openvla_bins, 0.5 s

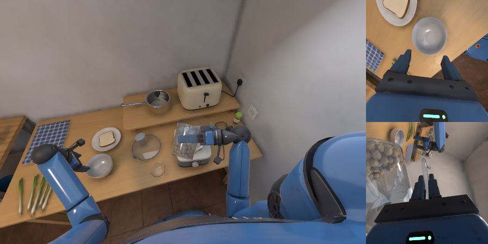R -5 68 573, -99 8 15, -15 -4 -99, 13. L -511 206 728, -6 40 91, 69 68 -25, 77. Base. Camera 915, 0 -61 -79

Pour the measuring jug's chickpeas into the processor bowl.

129 125 130 122 128 130 0 128 128 128 128 128 128 208 128 128 128
